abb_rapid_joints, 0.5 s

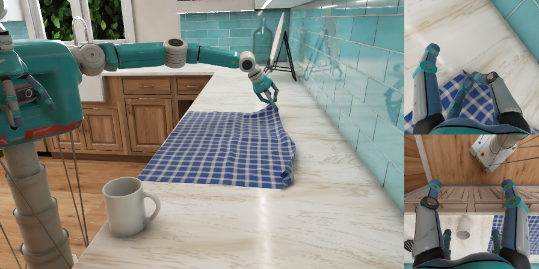R joints 106 28 -70 84 107 -97 -10, 418 1 233, 0 0 -100, 0 100 0, 126, tips 0 -73 123, 72 0 123, 0 72 123, -72 0 123. L joints 27 91 -49 34 -82 46 5, 298 945 67, 21 54 -81, 58 60 55, 0, tips 0 8 122, 75 0 122, 0 -4 121, -75 0 122. Torso joints 478. Camera 1141 -23 401, -77 53 -36, 58 81 -3
T_ROB_R: MoveAbsJ [106.1,27.6,-69.6,83.7,107.0,-97.2,-10.0], vmax, fine, tool0;
T_ROB_R: g_MoveTo 126.1;
T_ROB_R: Set_thumb [0.0,-72.5,123.2];
T_ROB_R: Set_index [72.4,0.0,123.3];
T_ROB_R: Set_middle [0.0,72.4,123.3];
T_ROB_R: Set_ring [-72.4,0.0,123.3];
T_ROB_L: MoveAbsJ [26.8,91.1,-49.1,33.7,-81.9,45.6,5.1], vmax, fine, tool0;
T_ROB_L: g_MoveTo 0.0;
T_ROB_L: Set_thumb [0.0,7.9,122.4];
T_ROB_L: Set_index [75.0,0.0,121.9];
T_ROB_L: Set_middle [0.0,-4.3,120.6];
T_ROB_L: Set_ring [-75.2,0.0,122.1];
Set_torso [478.0];

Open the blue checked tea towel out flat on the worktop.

T_ROB_L: MoveAbsJ [24.5,85.2,-53.6,30.2,-91.8,25.1,25.3], vmax, fine, tool0;
T_ROB_L: Set_thumb [0.0,-12.4,107.5];
T_ROB_L: Set_index [74.9,0.0,122.0];
T_ROB_L: Set_middle [0.0,22.7,98.3];
T_ROB_L: Set_ring [-75.2,0.0,122.2];
